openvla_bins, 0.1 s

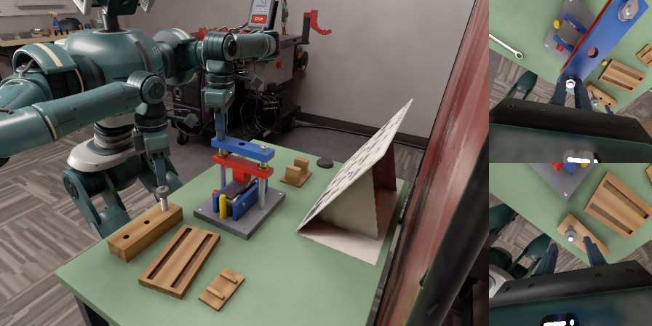R -201 27 724, -1 87 49, 38 46 -80, 50. L -58 -76 779, -1 88 48, -19 47 -86, 16. Base. Camera 522, 1 -87 -49

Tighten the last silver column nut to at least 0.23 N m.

128 128 128 128 128 128 115 128 128 128 128 164 148 0 128 128 128
